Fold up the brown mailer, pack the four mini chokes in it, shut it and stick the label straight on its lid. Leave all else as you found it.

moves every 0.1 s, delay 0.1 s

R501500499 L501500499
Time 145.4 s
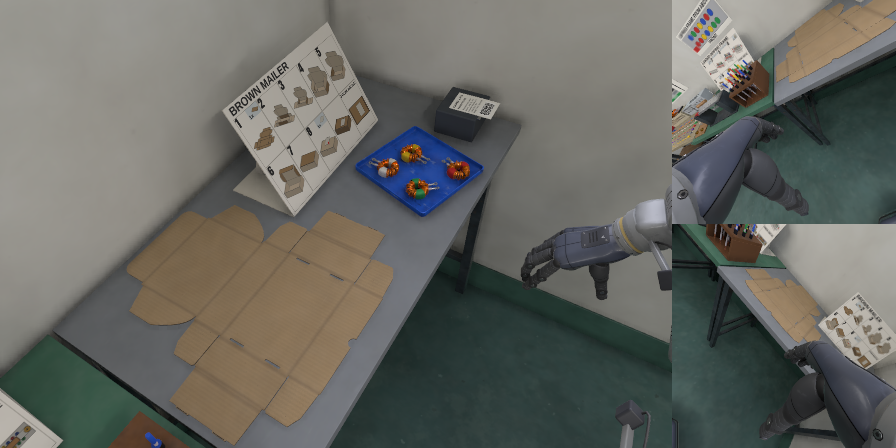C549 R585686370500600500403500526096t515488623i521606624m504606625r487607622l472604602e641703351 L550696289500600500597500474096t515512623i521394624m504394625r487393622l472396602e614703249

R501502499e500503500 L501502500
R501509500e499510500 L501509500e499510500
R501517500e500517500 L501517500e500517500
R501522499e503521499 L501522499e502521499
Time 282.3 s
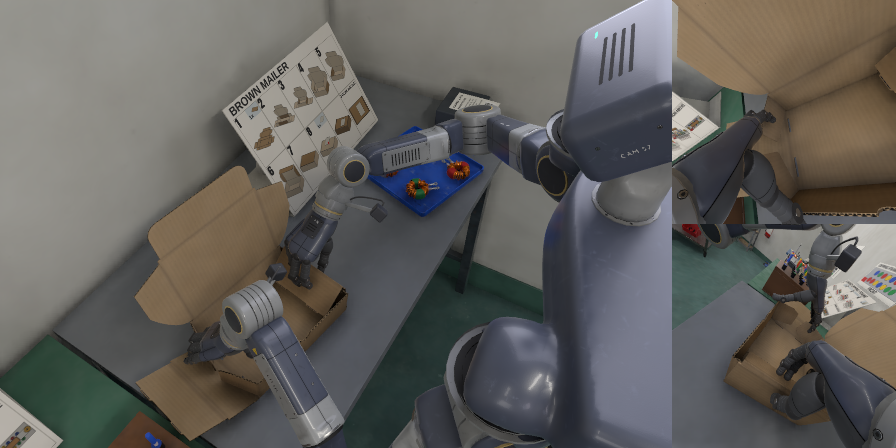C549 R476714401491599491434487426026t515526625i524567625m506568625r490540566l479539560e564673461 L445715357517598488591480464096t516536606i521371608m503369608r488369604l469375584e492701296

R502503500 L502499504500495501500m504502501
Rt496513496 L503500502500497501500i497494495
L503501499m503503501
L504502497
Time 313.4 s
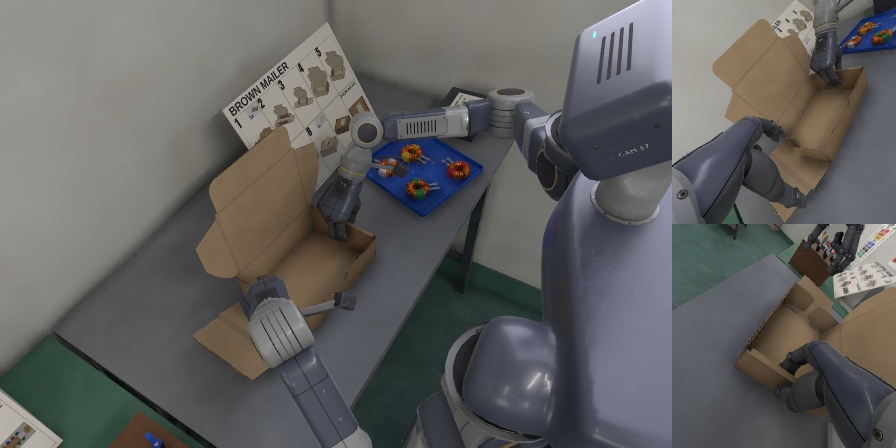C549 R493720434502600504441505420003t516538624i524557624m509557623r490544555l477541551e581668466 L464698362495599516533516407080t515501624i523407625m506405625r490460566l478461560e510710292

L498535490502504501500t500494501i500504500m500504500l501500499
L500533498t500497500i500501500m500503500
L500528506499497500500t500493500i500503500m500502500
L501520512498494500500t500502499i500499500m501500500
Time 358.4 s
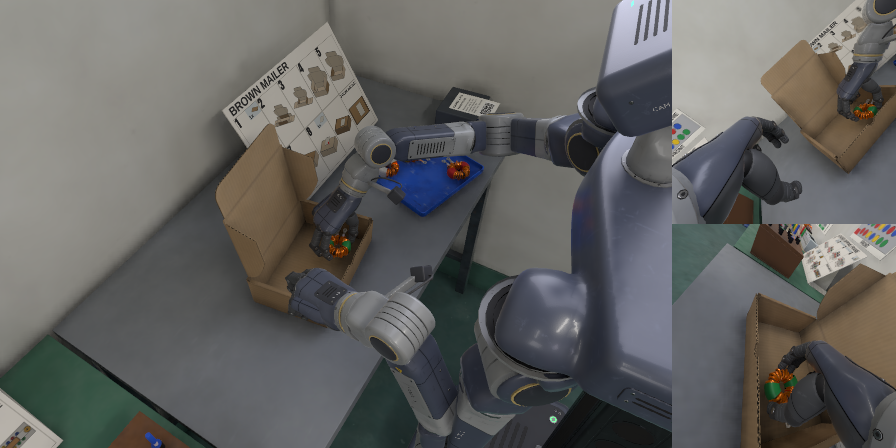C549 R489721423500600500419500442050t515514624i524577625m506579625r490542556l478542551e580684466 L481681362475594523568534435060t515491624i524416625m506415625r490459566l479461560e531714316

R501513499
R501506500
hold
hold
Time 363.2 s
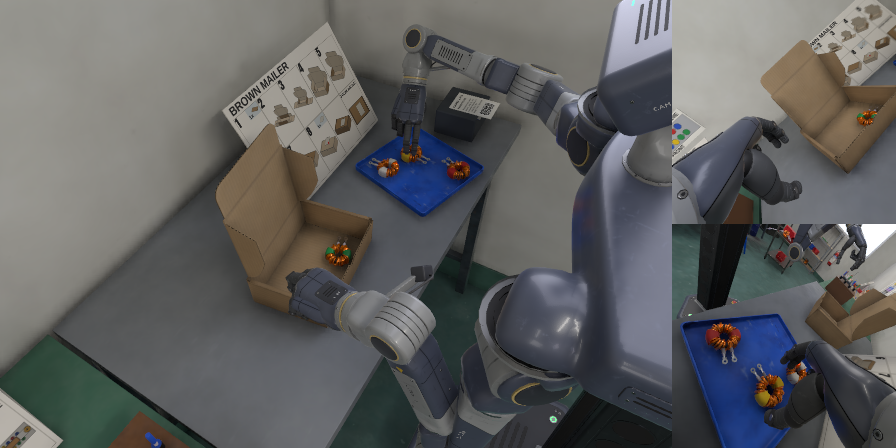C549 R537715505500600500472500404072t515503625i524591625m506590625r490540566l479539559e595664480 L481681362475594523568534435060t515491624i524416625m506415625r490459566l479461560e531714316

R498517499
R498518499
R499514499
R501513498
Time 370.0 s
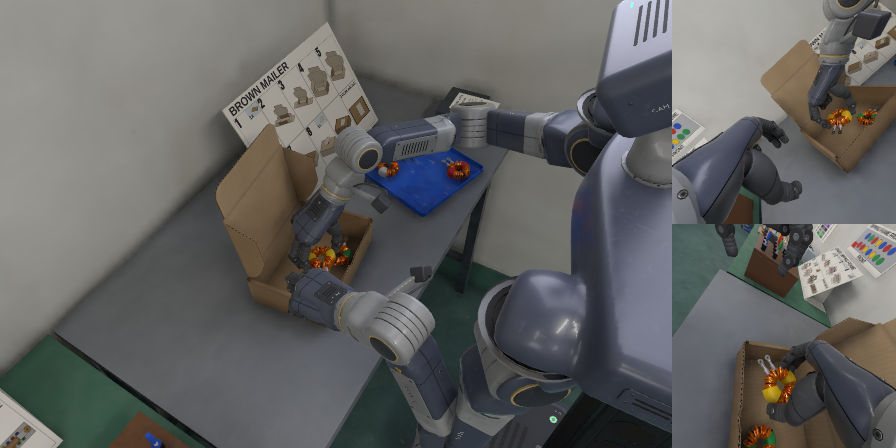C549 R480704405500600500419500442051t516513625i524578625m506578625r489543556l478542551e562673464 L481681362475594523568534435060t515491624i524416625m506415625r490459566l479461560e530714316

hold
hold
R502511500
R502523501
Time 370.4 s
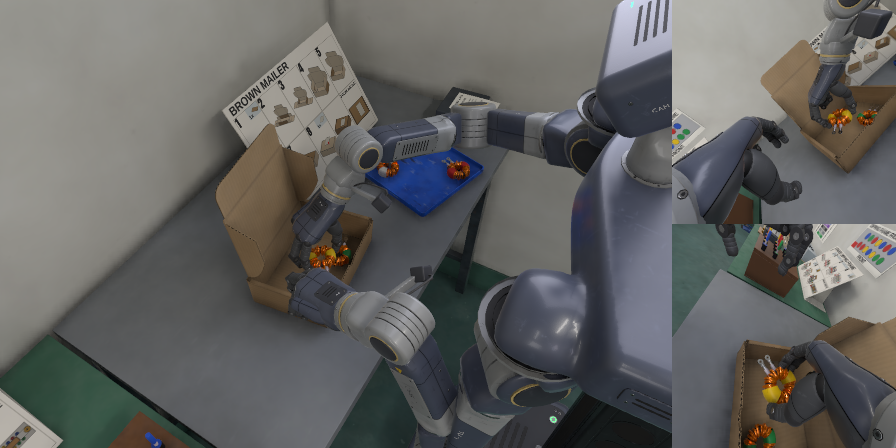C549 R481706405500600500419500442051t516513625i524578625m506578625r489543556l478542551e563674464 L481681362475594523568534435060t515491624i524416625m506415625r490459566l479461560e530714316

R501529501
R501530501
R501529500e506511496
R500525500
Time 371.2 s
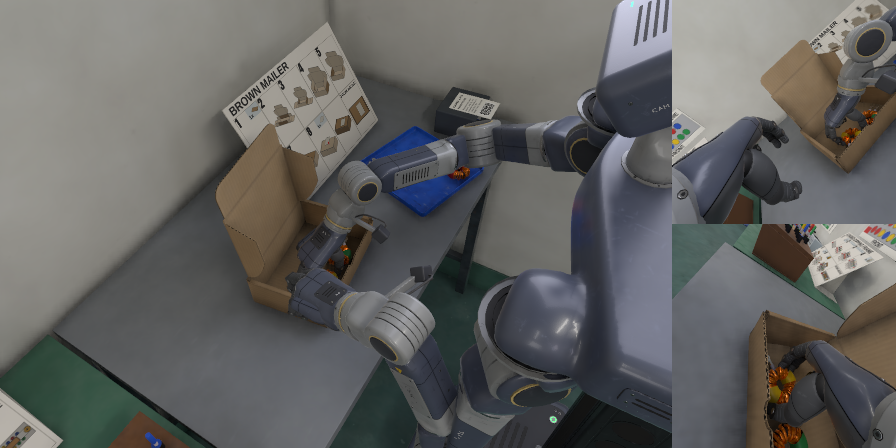C549 R480726406500600500419500442051t515513625i524578625m506578625r489543556l478542551e568683460 L481681362475594523568534435060t515491624i524416625m506415625r490459566l479461560e530714316

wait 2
Rt501512499i499494500m500494499
Rt501500500i500500501m500499500
Rt500498500i500502500m500501500
R501499500t500498500i500503500m500503500
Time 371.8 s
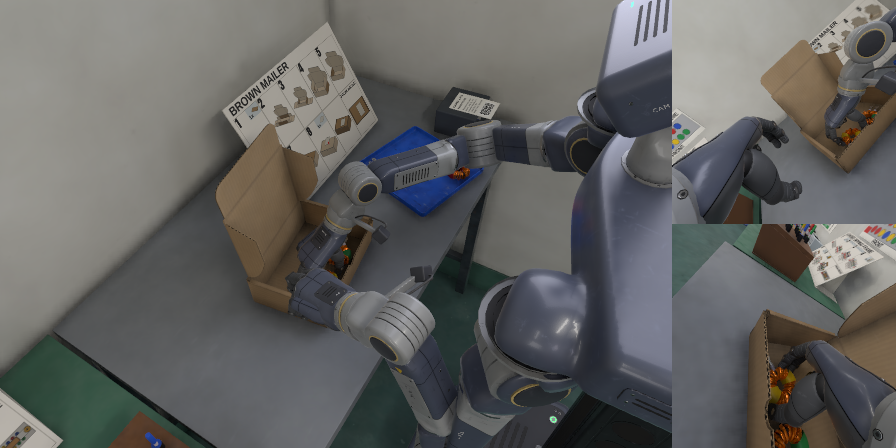C549 R480726406500600500419500442055t515510625i524580626m506580626r489543556l478542551e568683460 L481681362475594523568534435060t515491624i524416625m506415625r490459566l479461560e530714316

Rt500497500i500504499m500504500
Rt500493500i500508500m500508500r500499502l500499501
Rt500493500i500509500m500509500r501497503l501497503
Rr500498506l500499504
Rt500498500i499503500r500499504l501498504
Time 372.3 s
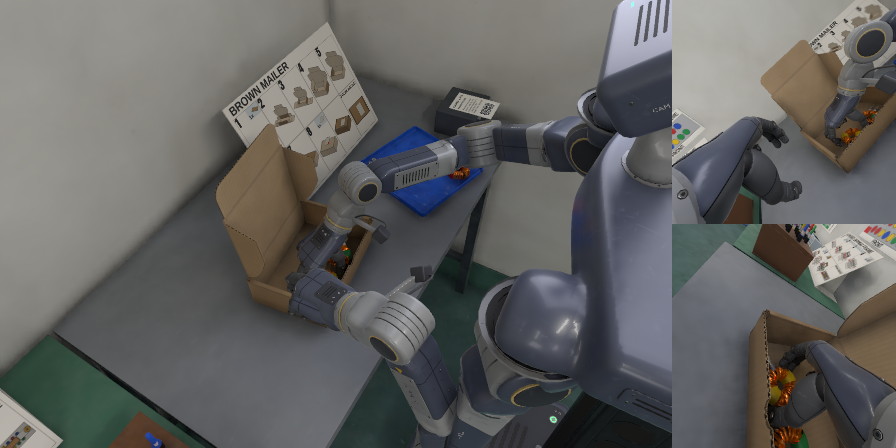C549 R480726406500600500419500442070t515504625i524589626m506589626r490541558l478540552e568683460 L481681362475594523568534435060t515491624i524416625m506415625r490459566l479461560e530714316

Rr500500503l501499506
R501499500r500500502l501499504
R501498500r500500502l500500503
Rr500500502
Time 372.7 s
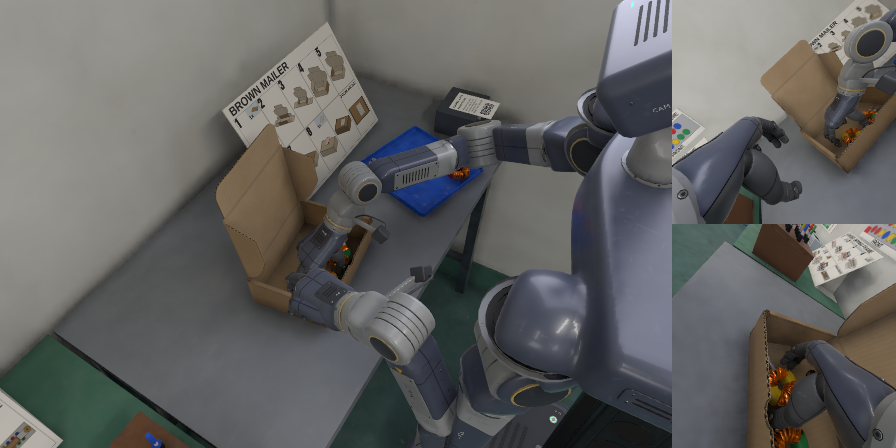C549 R480726406500600500419500442073t515503625i524590626m506590626r490540563l479539558e568683460 L481681362475594523568534435060t515491624i524416625m506415625r490459566l479461560e530714316

Rr500500502l500500501
R501487500r500500502
R501467500r500500502
R503454501e492479510
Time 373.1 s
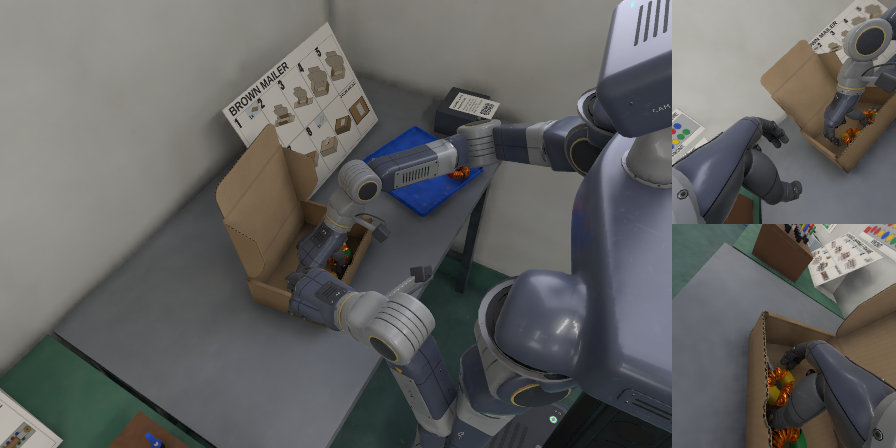C549 R480721407500600500418500442073t515503625i523590626m506590626r490540565l478539559e566681462 L481681362475594523568534435060t515491624i524416625m506415625r490459566l479461560e530714316

R506451503e493476512
R514460511500501500500
R528478521500503500500
R537492529500504500500
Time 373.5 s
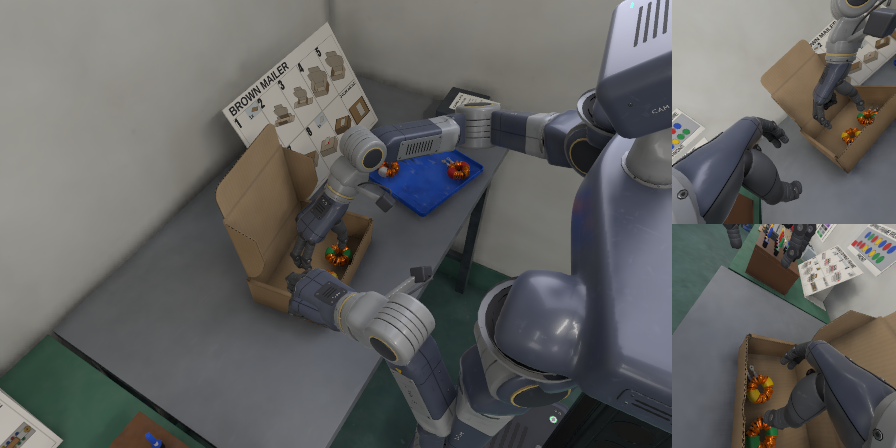C549 R485703410499600500418500443073t515503625i523590626m506590626r490540566l478539559e570675468 L481681362475594523568534435060t515491624i524416625m506415625r490459566l479461560e530714316

R539499531499504499500e543508512
R538500532500504499500e544507509
R537500532500504499500e544508505
R538500532500504500500e545507502
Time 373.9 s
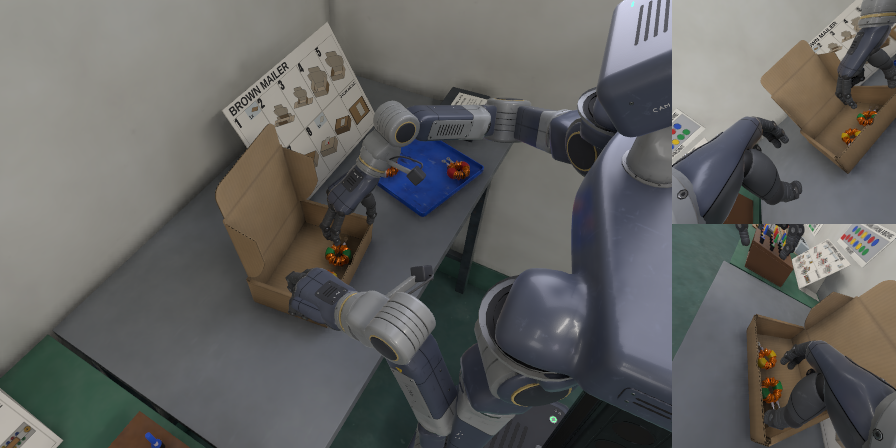C549 R501702425499600500414499449073t515503625i523590626m506590626r490540566l478539559e589678472 L481681362475594523568534435060t515491624i524416625m506415625r490459566l479461560e530714316

R540501533500504499500
R540500534500504499500
R540499533500504499500
R539499533500504500500e542503490
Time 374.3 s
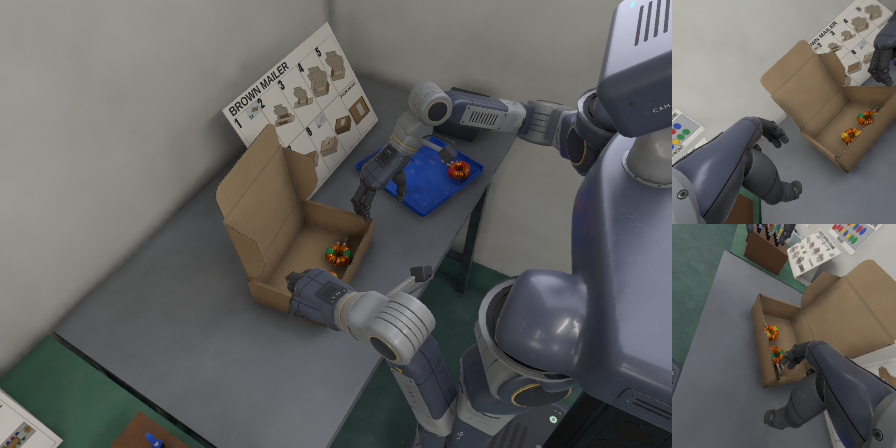C549 R517702441500600500411499454073t515503625i523590626m506590626r490540566l478539559e610682471 L481681362475594523568534435060t515491624i524416625m506415625r490459566l479461560e530714316

R537499533500504500500
R537500533500504499500
R538500532500504499500
R538500531501504499500
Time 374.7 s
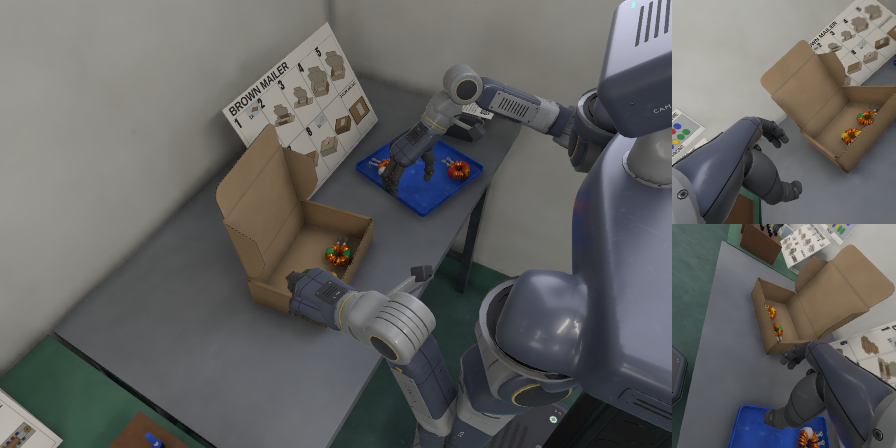C549 R533702456499600499408499460073t515503625i523590626m506590626r490540566l478539559e627684465 L481681362475594523568534435060t515491624i524416625m506415625r490459566l479461560e530714316

R538499531501504499500e528497485
R538499531500504500500e526496485
R539500531500504500500e522497486
R537505530500503499500
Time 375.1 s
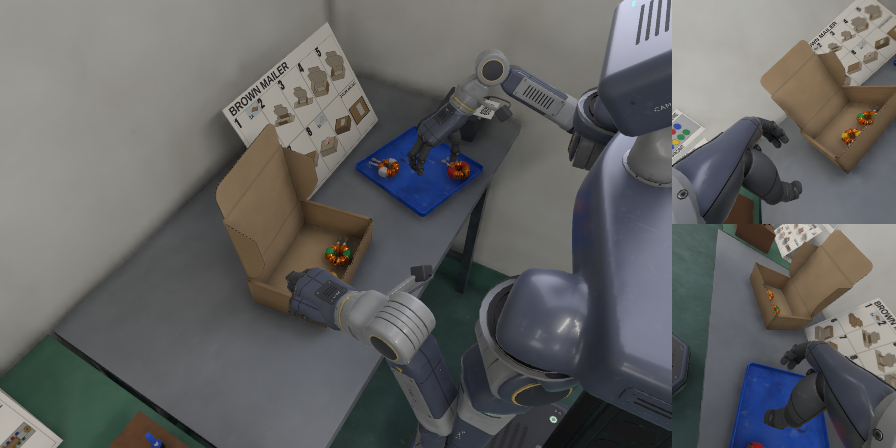C549 R550702471499600500406499466073t515503625i523590626m506590626r490540566l478539559e639684458 L481681362475594523568534435060t515491624i524416625m506415625r490459566l479461560e530714316

R533511528500503499500
R527520522
R520529516
R512526510
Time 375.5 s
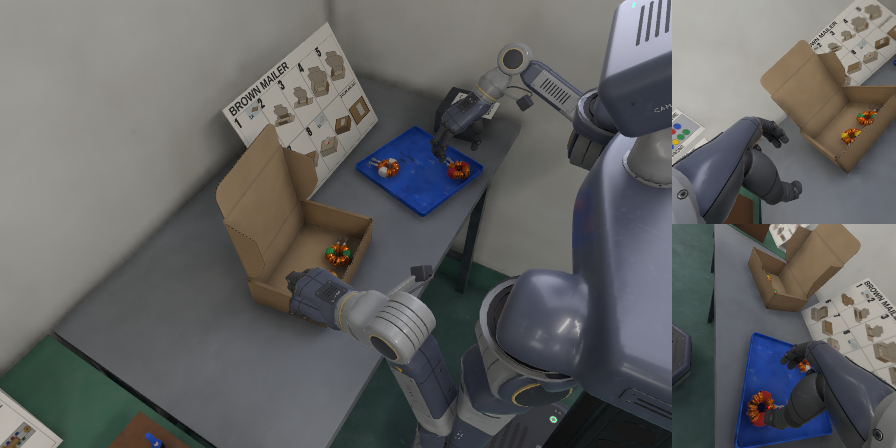C549 R563709483500600499405499469073t515503625i523590626m506590626r490540566l478539559e643687452 L481681362475594523568534435060t515491624i524416625m506415625r490459566l479461560e530714316

R505512503e502501496
hold
hold
hold
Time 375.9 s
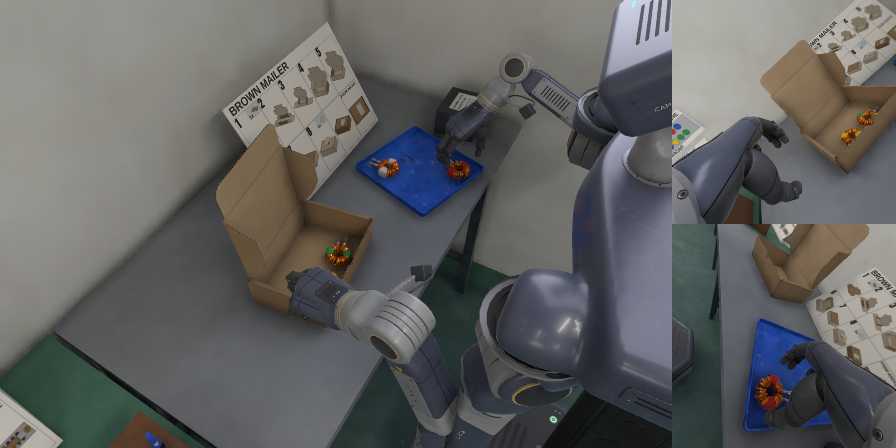C549 R565714485500600500405500469073t515503625i523590626m506590626r490540566l478539559e644687451 L481681362475594523568534435060t515491624i524416625m506415625r490459566l479461560e530714316

hold
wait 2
R499499498
hold
R500499499
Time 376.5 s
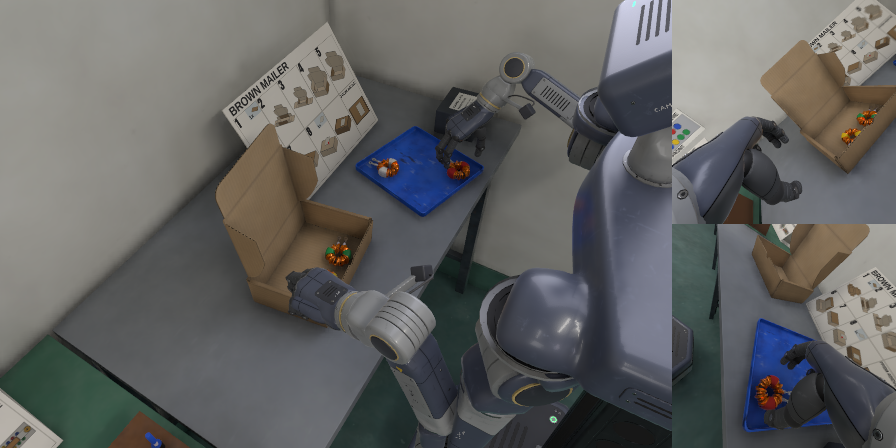C549 R564714485500600500405500469073t515503625i523590626m506590626r490540566l478539559e644687451 L481681362475594523568534435060t515491624i524416625m506415625r490459566l479461560e530714316

hold
hold
R500508500
R500517502
R500518501
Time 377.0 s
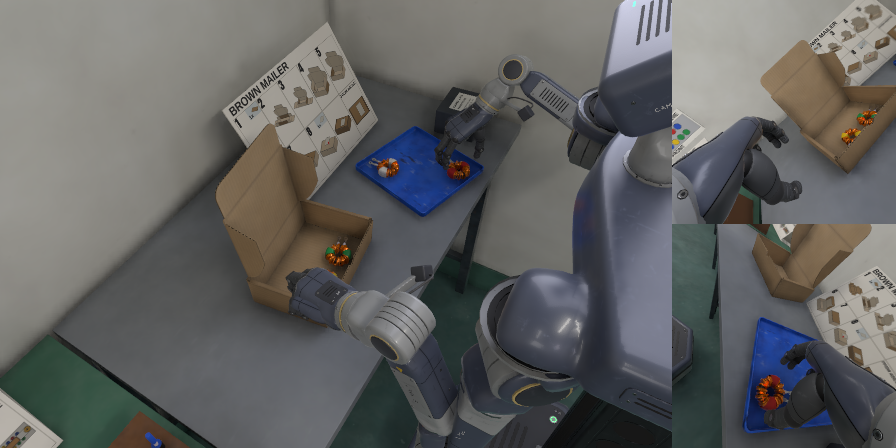C549 R564718486500600500405500469073t515503625i523590626m506590626r490540566l478539559e643688450 L481681362475594523568534435060t515491624i524416625m506415625r490459566l479461560e530714316

R501515500
R501514500
R500513499
R500507499
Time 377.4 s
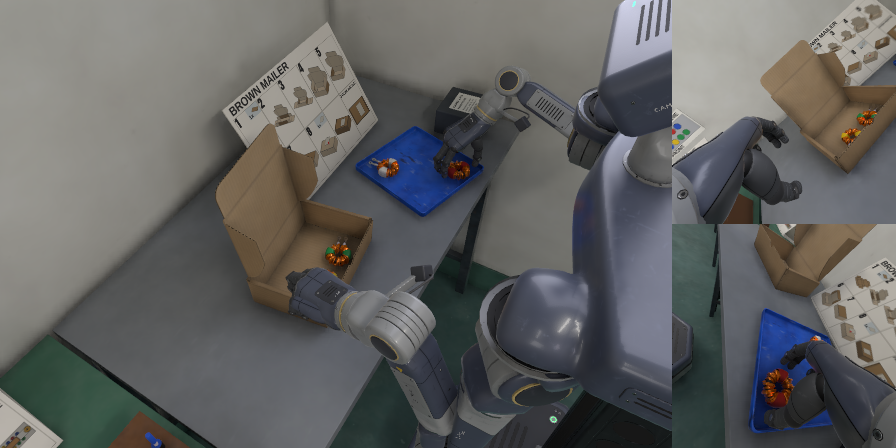C549 R564725486500600500405500469073t515503625i523590626m506590626r490540566l478539559e642691447 L481681362475594523568534435060t515491624i524416625m506415625r490459566l479461560e530714316

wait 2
Rt500503500i500497500m500496500
Rt500504500i500496500m500495500
Ri500496500m500495500
Rt500503500i500496500m500495500
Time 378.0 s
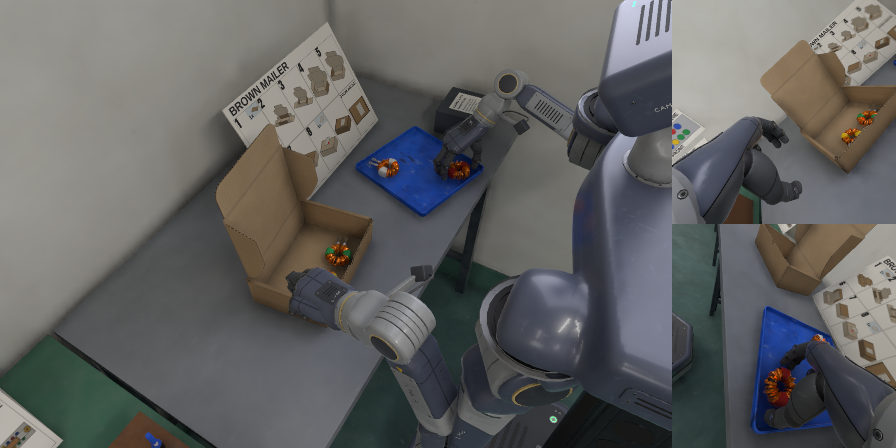C549 R564725486500600500405500469067t515505625i523587626m506587626r490540566l478539559e642691447 L481681362475594523568534435060t515491624i524416625m506415625r490459566l479461560e530714316

Rt500503500i500496500m500495500
Rt500503500i500496500m500495500
Rt500504500i500496500m500495500
Rt500504500i500495500m500495500
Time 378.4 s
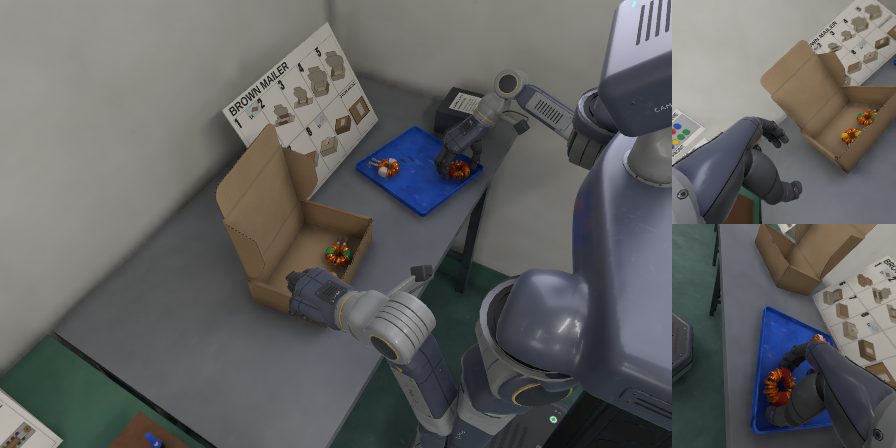C549 R564725486500600500405500469058t515509625i523583626m506581626r490540566l478539559e642691447 L481681362475594523568534435060t515491624i524416625m506415625r490459566l479461560e530714316

Rt500504500i500495500m500499500
Rt500499500i500495500
Ri500498500
Rt501508500i500497500m500494499r500500499
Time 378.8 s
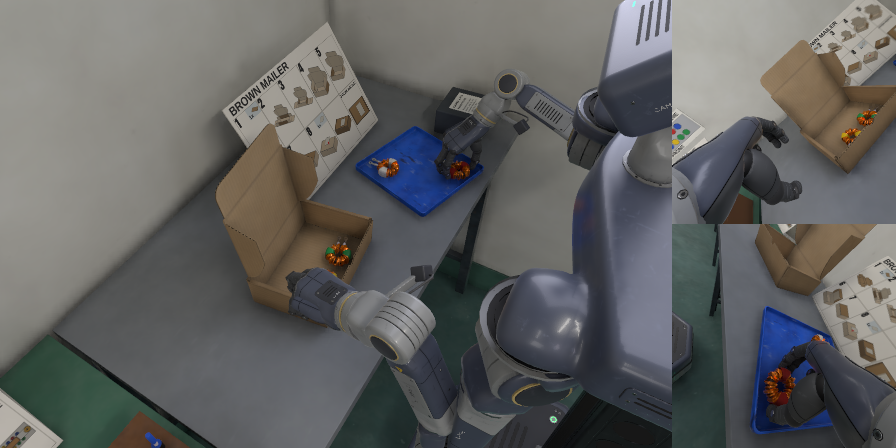C549 R564725486500600500405500469055t515509625i524578626m506580626r490540566l478539559e642691447 L481681362475594523568534435060t515491624i524416625m506415625r490459566l479461560e530714316

Rt501518498i500494499m500491498r500500497l501500498
Rt502524497i499490498m500489497
Rm500489497r500500497l501501497
Rt501523496i499488498m500487497r500500497
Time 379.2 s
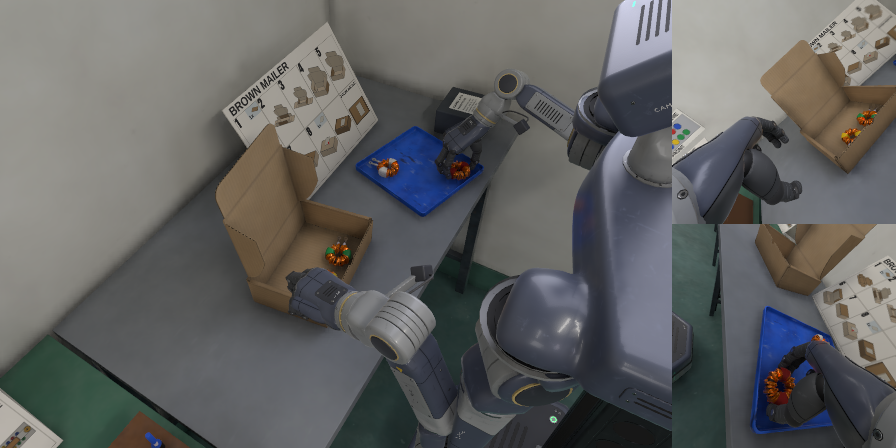C549 R564725486500600500405500469052t515511625i524577625m506578625r490540563l479539557e642691447 L481681362475594523568534435060t515491624i524416625m506415625r490459566l479461560e530714316

R500493499l501500498
R499484498r500500497l500500498
R494469496l500500498e503487513
R489456493e502482520
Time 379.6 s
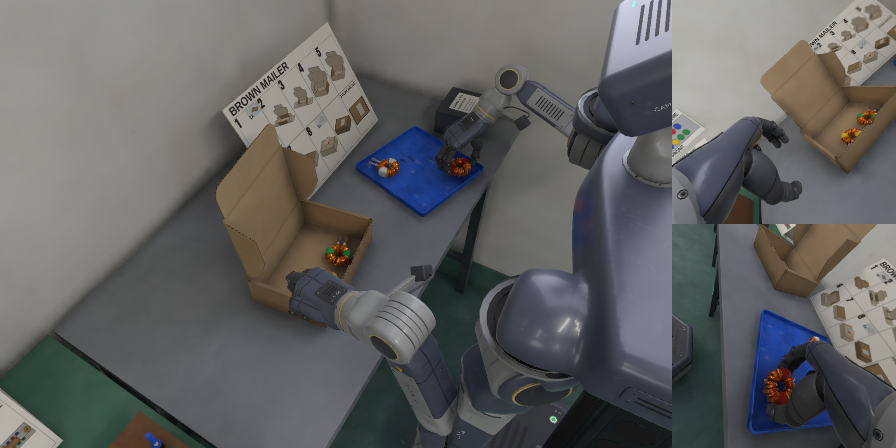C549 R563718486500600500405500469051t515511624i524577625m506578625r490540560l479540554e643689450 L481681362475594523568534435060t515491624i524416625m506415625r490459566l479461560e530714316

R482455486r500501497l500501498e497483521
R475462479e492487520
R468476474500499500500e487492519
R464488471500498500500r500501498l500501498e482497517
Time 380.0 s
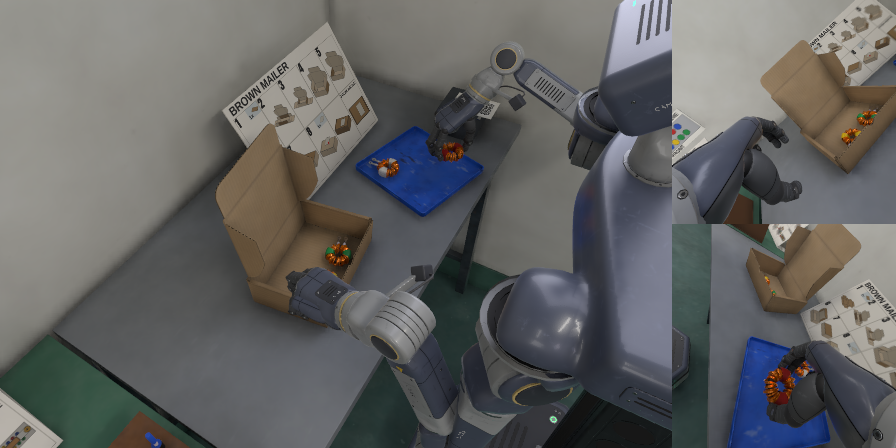C549 R553703477500600500405500469051t515511624i524577625m506578625r490541557l479541552e639683459 L481681362475594523568534435060t515491624i524416625m506415625r490459566l479461560e530714316

R462495469500497500500e479500516
R462498468500497501500e477501515
R462499468500498501500r499502499e474500515
R462499468500498501500e470499515
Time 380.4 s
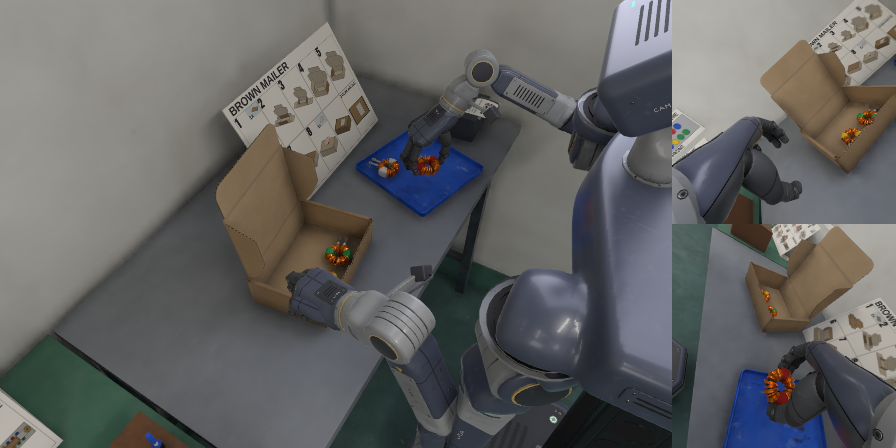C549 R536702463500600500406500465051t515511624i524577625m506578625r490542556l478542551e628682466 L481681362475594523568534435060t515491624i524416625m506415625r490459566l479461560e530714316

R462500467500498501500e467498515
R462501468500498500500e465498514
R462500469500497500500e462496513
R462499471e461495511
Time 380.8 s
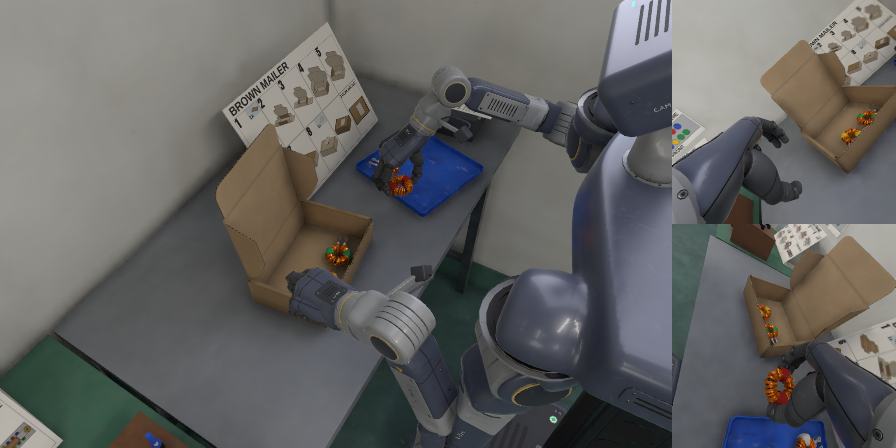C549 R519702449501600499408501461051t515511624i524577625m506578625r490543556l478542551e612681471 L481681362475594523568534435060t515491624i524416625m506415625r490459566l479461560e530714316

R461498472501498501500e458494509
R458498473501498501500e454492507
R455499477500498501500e453491504
R454500481e453491500
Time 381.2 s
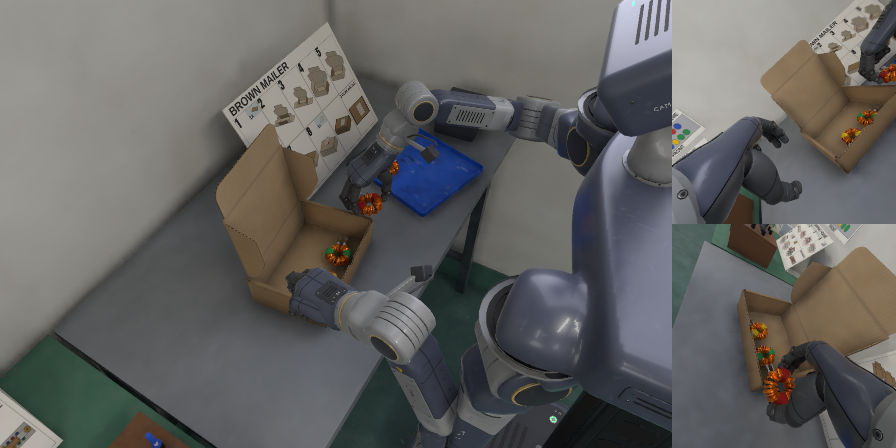C549 R501702437501600500409501458051t515511624i524577625m506578625r490543556l478542551e592677474 L481681362475594523568534435060t515491624i524416625m506415625r490459566l479461560e530714316

R453501484e455491496
R453501487500499501500e456490493
R453501488e457488490
R457500489
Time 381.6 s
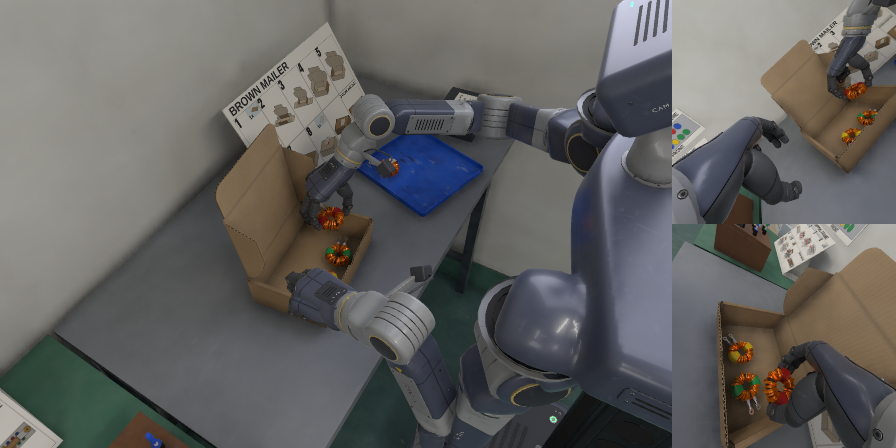C549 R480704429501600500410501457051t515511624i524577625m506578625r490543556l478542551e571672470 L481681362475594523568534435060t515491624i524416625m506415625r490459566l479461560e530714316

R474499494
R492499499
hold
hold
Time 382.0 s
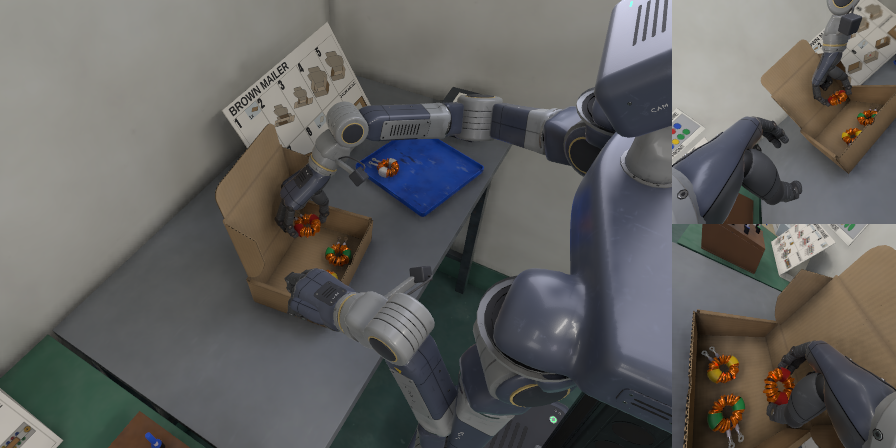C549 R473704427500600500410500457051t515511624i524577625m506578625r490543556l478542551e565671467 L481681362475594523568534435060t515491624i524416625m506415625r490459566l479461560e531714316

hold
hold
hold
hold
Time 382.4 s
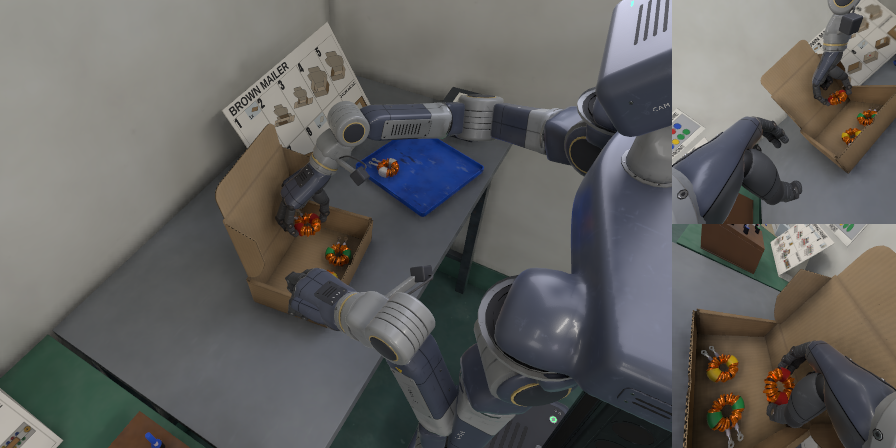C549 R473704427500600500410500457051t515511624i524577625m506578625r490543556l478542551e566671467 L481681362475594523568534435060t515491624i524416625m506415625r490459566l479461560e531714316

R502499500
hold
R502499500
hold
hold
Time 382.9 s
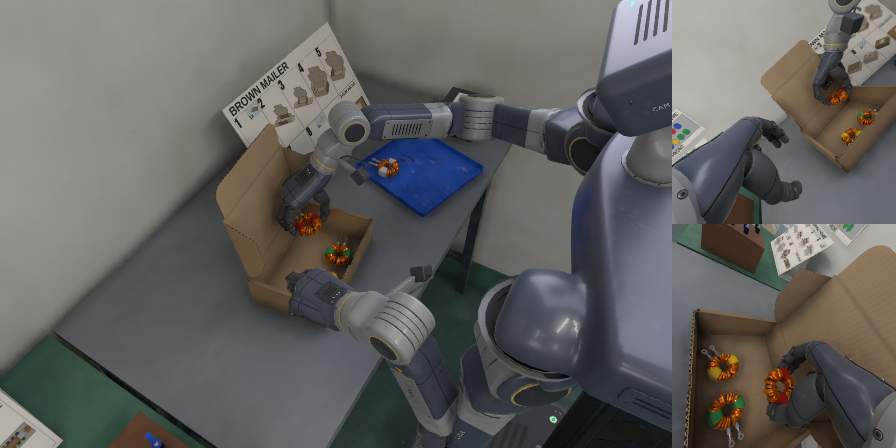C549 R473704428500600500410500457051t515511624i524577625m506578625r490543556l478542551e566671467 L481681362475594523568534435060t515491624i524416625m506415625r490459566l479461560e531714316

hold
R501511499500499500500
R501523499
R501530499
R501531499
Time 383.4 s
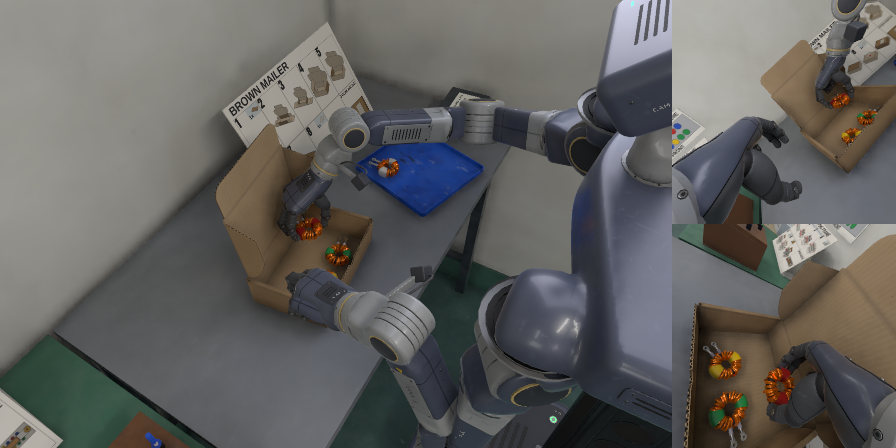C549 R473711427500600500410500457051t515512624i524577625m506578625r490543556l478542551e568676466 L481681362475594523568534435060t515491624i524416625m506415625r490459566l479461560e531714316

R502528500e504511496
R502524501e504508497
R501518501
R501513500
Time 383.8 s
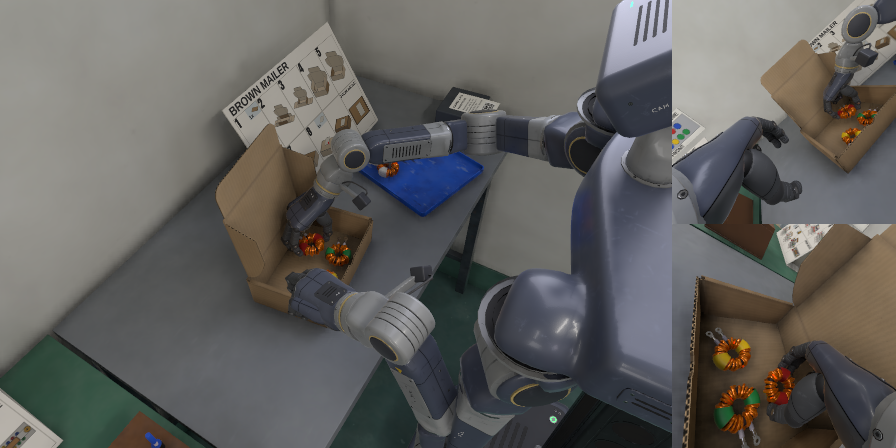C549 R473723428500600500410500457051t515512624i524577625m506578625r490543556l478542551e569680464 L481681362475594523568534435060t515491624i524416625m506415625r490459566l479461560e530714316

R502506499
R501501499t502523497i498488498
hold
hold
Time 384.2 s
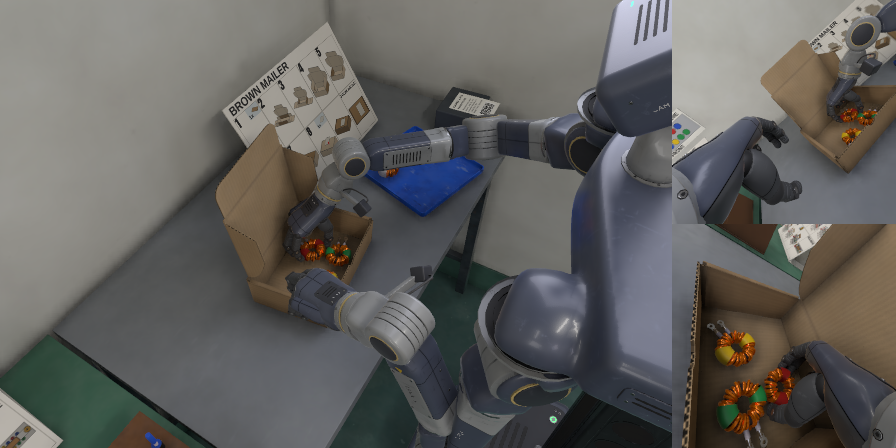C549 R474726428500600500410500457051t515511624i524577625m506578625r490543556l478542551e570681463 L481681362475594523568534435060t515491624i524416625m506415625r490459566l479461560e531714316

hold
Rt501512499i499494499m500494499
Rt499500500i501500500m500500501
Rt500499500i500502500m500502500
Rt500498500i500503500m500503500
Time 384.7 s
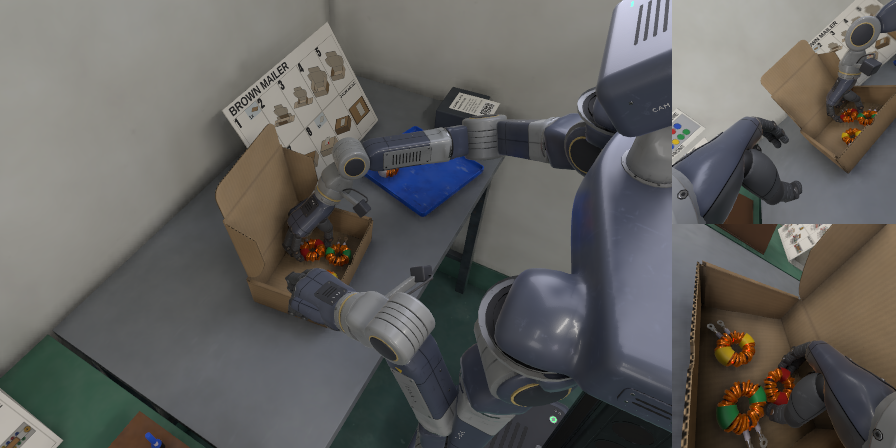C549 R473726428500600500410500457054t515510624i524578625m506579626r490543556l478542551e570681463 L481681362475594523568534435060t515491624i524416625m506415625r490459566l479461560e531714316

Rt500497500i499504500m500504499
Rt500493500i500509500m500509500r500499502l500499501
Rt500492500i500510500m500509500r501496503l501497503
Rt500496500m500507500r500499505l501498505
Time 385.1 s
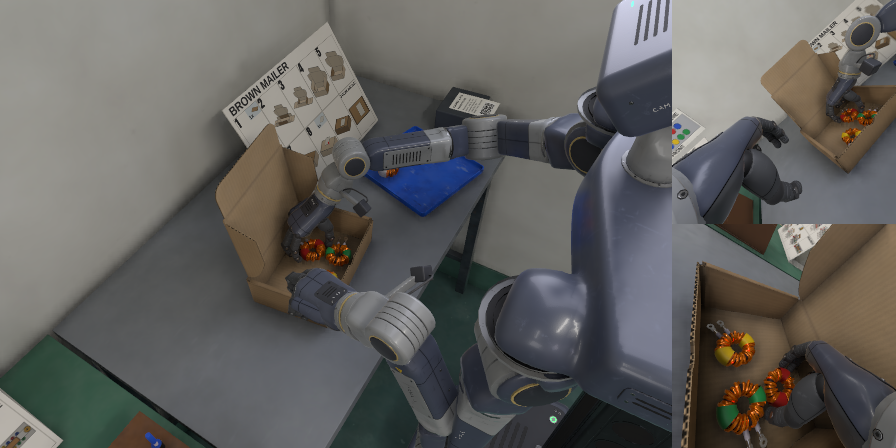C549 R474726428500600500410500457069t515503625i524587625m506587626r490541557l478540552e570681463 L481681362475594523568534435060t515491624i524416625m506415625r490459566l479461560e531714316

Rr500499504
Rt500501500r500500507
Rt500501500l500501503
hold
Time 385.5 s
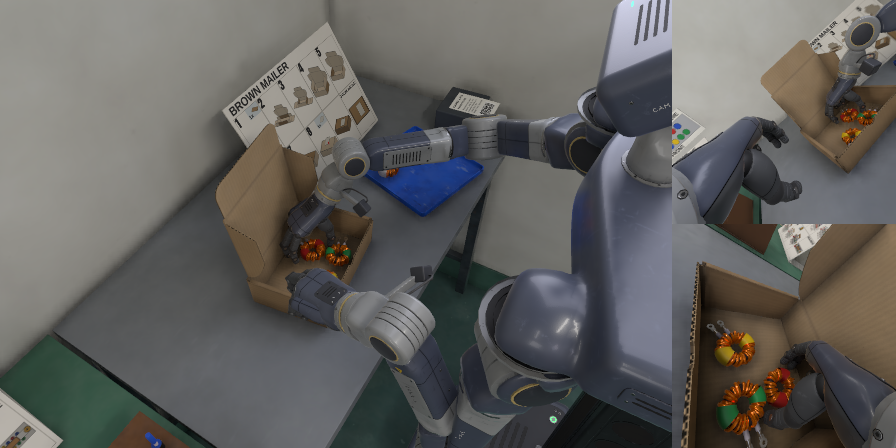C549 R474726428500600500410500457073t515503624i524590625m506590626r490540564l479539556e570681463 L481681362475594523568534435060t515491624i524416625m506415625r490459566l479461560e531714316

Rl500500502
Rl500500501
R501486499
R500464499l500500501
R503451500500499500500e494478511
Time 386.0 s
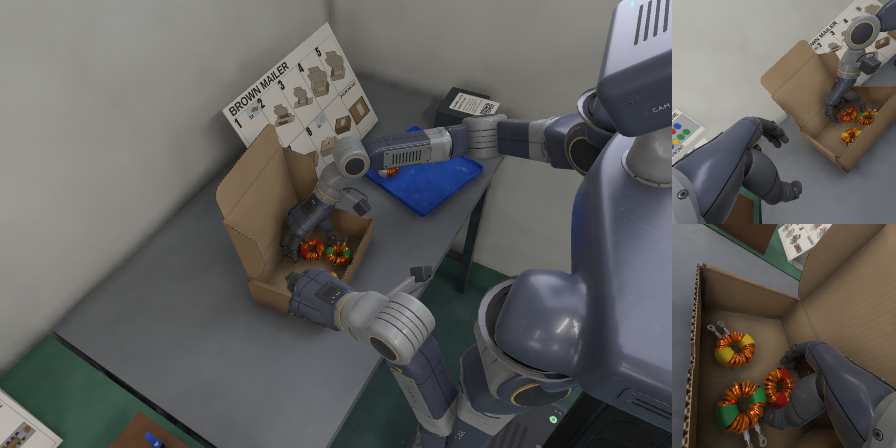C549 R473721428500600500410500457072t515503624i524590625m506590626r490540566l478540558e569678465 L481681362475594523568534435060t515491624i524416625m506415625r490459566l479461560e531714316

R510450502e499477513
R524462508500497500500l501499501
R540480514500495500500
R549493520500493500500
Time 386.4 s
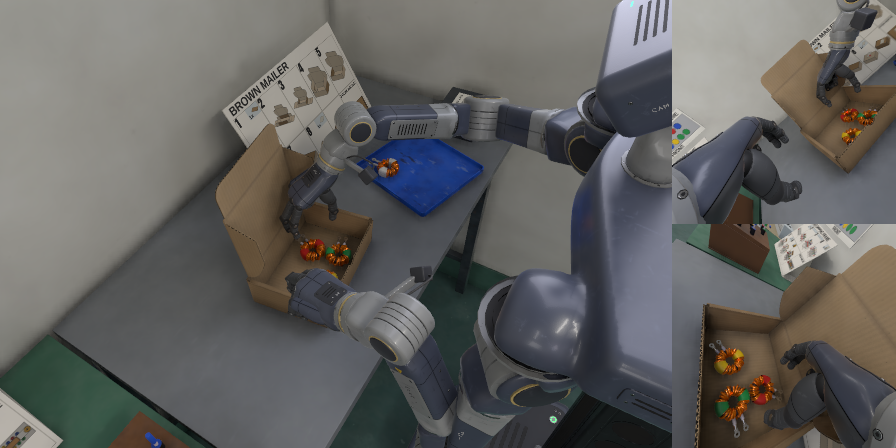C549 R480703430499600500411500453072t515503624i524590625m506590626r490540566l479539560e575673471 L481681362475594523568534435060t515491624i524416625m506415625r490459566l479461560e531714316

R549498524500491499500e543508509
R544500530500488499500e538504507
R538501536500485499500e531502504
R531501541499482499500e521498503
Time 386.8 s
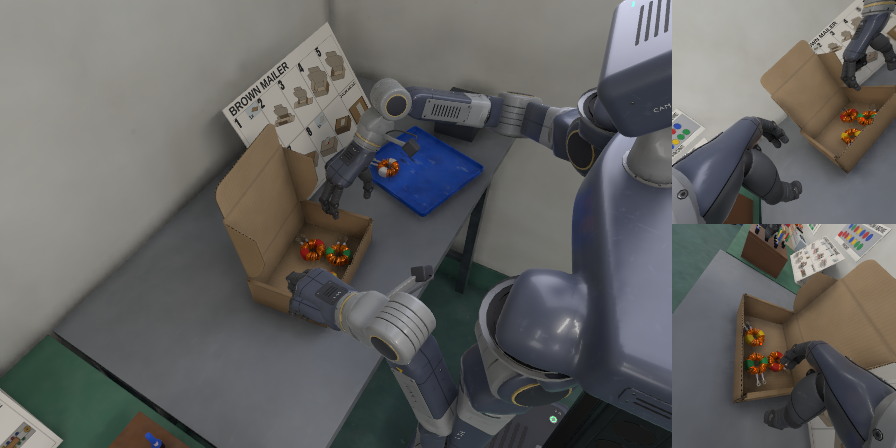C549 R500702443499600500420500440072t515503624i524590625m506590626r490540566l479539560e592676474 L482681362475594523568534435060t515491624i524416625m506415625r490459566l479461560e530714316

R524501544499481499500e510493504
R519501545500481500500e502489506
R517500543500481500500e496485507
R516500541500482499500
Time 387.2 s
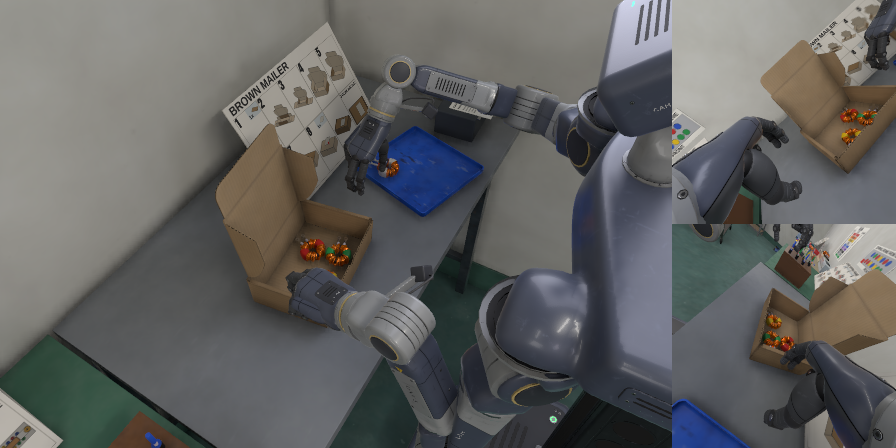C549 R509702463499600499440499420072t515503624i524590625m506590626r490540566l479539560e594672477 L481681362475594523568534435060t515491624i524416625m506415625r490459566l479461560e530714316

R515500540501482500500
R516504540501482500500
R517510539501483500500
R517519533501488500500
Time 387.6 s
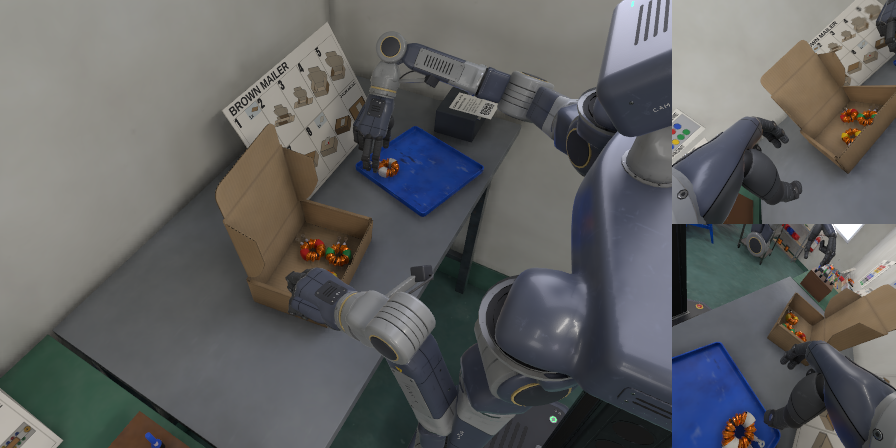C549 R515704482500600499464499407072t515503624i524590625m506590626r490540566l479539560e589665478 L481681362475594523568534435060t515491624i524416625m506415625r490459566l479461560e530714316

R515529523501494499500e494499500
R511527514e498502499
R505513505
hold
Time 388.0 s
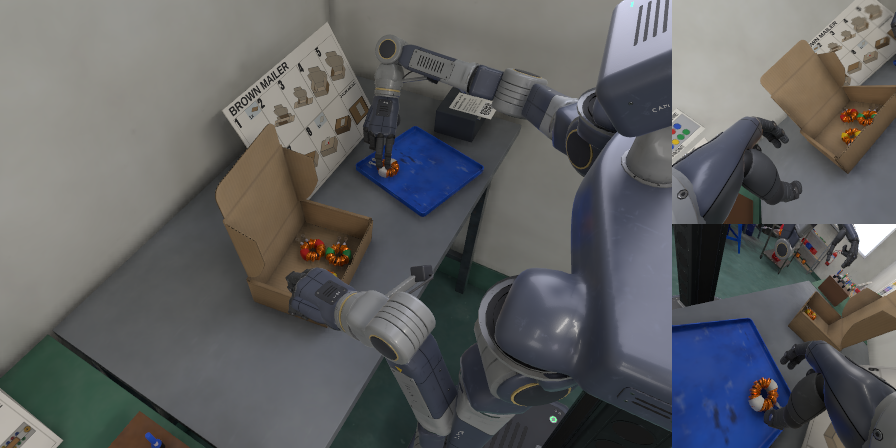C549 R520714492500600500472500404072t515503624i524590625m506590626r490540566l479539560e588666478 L481681362475594523568534435060t515491624i524416625m506415625r490459566l479461560e530714316

hold
R501499499500500500500
hold
hold
